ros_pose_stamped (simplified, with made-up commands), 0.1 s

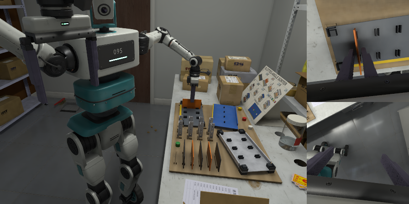R 371 -347 488, 0 0 -100, 0 -100 0, 128. L 222 552 92, 1 -1 -100, 54 -84 1, 20. Base. Camera 833 -583 684, -58 69 -44, 77 64 1
right_pose: {position: {x: 0.3709, y: -0.3473, z: 0.4884}, orientation: {x: 1.000, y: 0.000, z: 0.000, w: 0.000}}
right_gripper: {position: 0.1280}
left_pose: {position: {x: 0.2224, y: 0.5518, z: 0.0923}, orientation: {x: 0.960, y: 0.281, z: 0.002, w: 0.006}}
left_gripper: {position: 0.0198}
base: {forward: 0.0000, left: 0.0000, turn_left: 0.000}

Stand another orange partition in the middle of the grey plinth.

right_pose: {position: {x: 0.3707, y: -0.3475, z: 0.4884}, orientation: {x: 1.000, y: 0.000, z: 0.000, w: 0.000}}
left_pose: {position: {x: 0.2269, y: 0.5437, z: 0.1203}, orientation: {x: 0.963, y: 0.268, z: 0.002, w: 0.006}}
left_gripper: {position: 0.0238}
